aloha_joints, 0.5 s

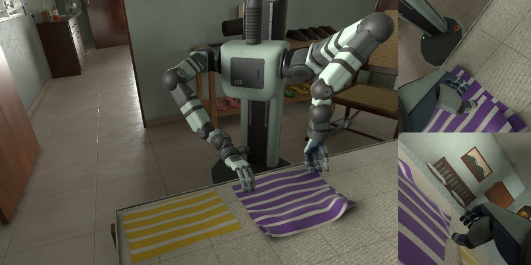R joints 93 1 41 87 -25 38 -70, 546 155 62, 43 45 -78, 56 55 62, 29, tips 12 19 104, 18 60 105, 3 60 105, -11 60 102. L joints 145 45 9 131 43 -6 -163, 350 349 61, 43 44 -79, 56 55 62, 28, tips 13 -19 104, 18 -59 105, 3 -60 105, -10 -59 102. Torso joints 442. Camera 1214 375 636, -77 -44 -47, -47 88 -7
[2.526, 0.794, 0.165, 2.284, 0.751, -0.106, -2.845, 0.34, 0.013, -0.019, 0.104, 0.018, -0.059, 0.105, 0.003, -0.060, 0.105, -0.010, -0.059, 0.102, 1.624, 0.015, 0.723, 1.517, -0.445, 0.666, -1.226, 0.36, 0.012, 0.019, 0.104, 0.018, 0.060, 0.105, 0.003, 0.060, 0.105, -0.011, 0.060, 0.102, 0.442]

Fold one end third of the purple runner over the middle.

[2.550, 0.845, 0.181, 2.194, 0.746, -0.504, -2.910, 0.74, 0.013, -0.002, 0.104, 0.018, -0.076, 0.105, 0.003, -0.075, 0.105, -0.010, -0.076, 0.102, 1.819, 0.076, 0.908, 1.692, 0.177, 0.505, -0.896, 0.74, 0.012, 0.003, 0.104, 0.018, 0.075, 0.105, 0.003, 0.075, 0.105, -0.011, 0.076, 0.102, 0.442]
